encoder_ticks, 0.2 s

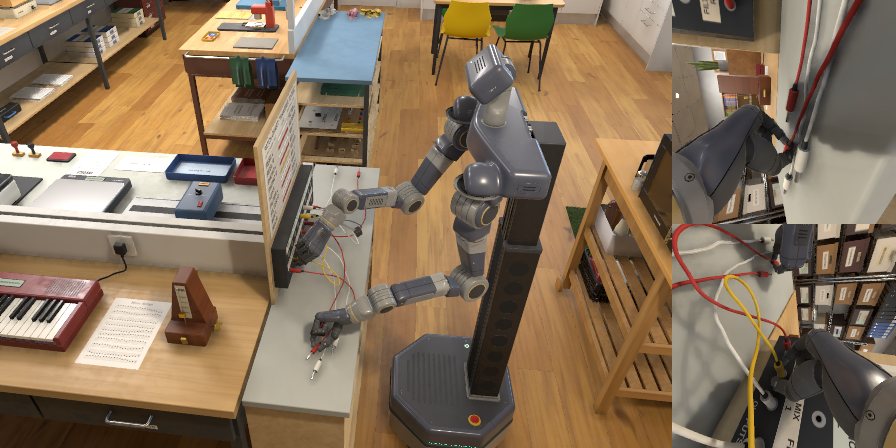R joints -18 37 -25 73 19 -52 -63, 583 137 103, 70 -1 -71, 2 100 0, 11, tips 17 29 124, 15 66 125, 7 44 65, -10 41 59, -22 40 52. L joints 42 -2 -12 98 20 -37 -77, 489 407 13, 38 61 -70, -90 42 -12, 1, tips 14 -35 123, 16 -58 124, 7 -45 62, -10 -43 56, -22 -41 51. Torso joints 664. Base. Camera 315 1390 1222, 9 -79 -61, -99 -11 -1
1847,2470,1768,2883,2264,1457,1331,11,17,29,124,15,66,125,7,44,65,-10,41,59,-22,40,52,2521,2020,1910,3163,2275,1630,1169,1,14,-35,123,16,-58,124,7,-45,62,-10,-43,56,-22,-41,51,664,0,0,2048

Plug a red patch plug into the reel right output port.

1846,2471,1767,2882,2263,1457,1331,13,15,27,124,15,68,125,7,44,69,-10,40,65,-21,39,58,2521,2021,1910,3156,2280,1631,1167,0,22,-49,118,18,-45,119,7,-45,62,-10,-43,57,-22,-41,51,663,0,0,2048
